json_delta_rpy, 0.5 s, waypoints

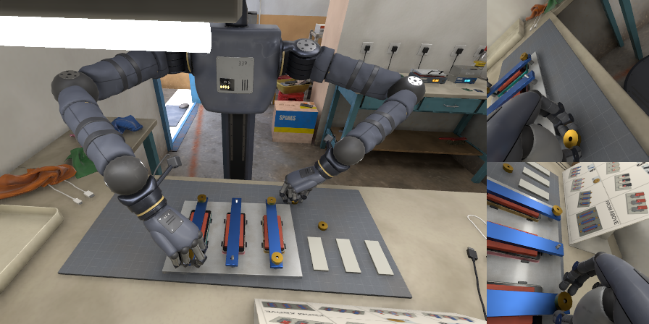R 618 -67 62, 0 0 -100, 45 89 0, 28, tips 15 24 124, 24 67 125, 6 68 125, -10 40 66, -22 39 59. L 393 205 24, 0 -1 -100, 0 100 -1, 18, tips 14 -28 124, 23 -61 126, 6 -62 125, -11 -43 56, -22 -42 51. Base. Camera 899 58 533, -80 -2 -60, -4 100 2

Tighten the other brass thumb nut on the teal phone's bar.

{"right": {"position": {"x": -0.2, "y": -0.2, "z": -0.1}, "rotation": {"roll": -0.1, "pitch": 0.1, "yaw": -14.3}, "grip": 0.05, "thumb": {"thumb_x": 0.0, "thumb_y": 3.9, "thumb_z": 0.0}, "index": {"index_x": 0.2, "index_y": -4.1, "index_z": -0.7}, "middle": {"middle_x": 0.0, "middle_y": -9.0, "middle_z": 0.1}, "ring": {"ring_x": 0.0, "ring_y": 0.0, "ring_z": 0.1}, "little": {"little_x": 0.1, "little_y": -0.1, "little_z": -0.7}}, "left": {"position": {"x": -0.1, "y": -0.3, "z": -0.1}, "grip": 0.03, "thumb": {"thumb_x": 1.0, "thumb_y": -14.7, "thumb_z": -3.9}, "index": {"index_x": -1.2, "index_y": 7.0, "index_z": -2.1}, "middle": {"middle_x": -0.4, "middle_y": 6.1, "middle_z": -1.9}, "ring": {"ring_x": 0.2, "ring_y": 0.1, "ring_z": -0.3}, "little": {"little_x": 0.6, "little_y": 0.5, "little_z": 0.3}}}
